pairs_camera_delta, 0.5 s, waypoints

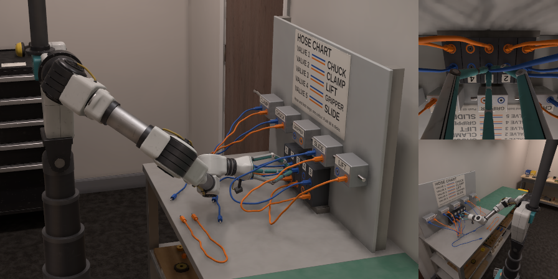R 272 107 2379, 94 7 33, -17 -76 63, 2, tips 0 -6 200, 9 7 200, -3 3 198. Base. Camera 1025, 1 -94 -34

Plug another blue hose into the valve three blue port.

position x=-6 y=+4 z=+2 rotation rx=+0.1 ry=+0.5 rz=-0.1 grip=+1 thumb thumb_x=+0 thumb_y=-2 thumb_z=+0 index index_x=-17 index_y=-4 index_z=-6 middle middle_x=-4 middle_y=+0 middle_z=+3 | base forward=+0 left=+0 turn_left=+0.0
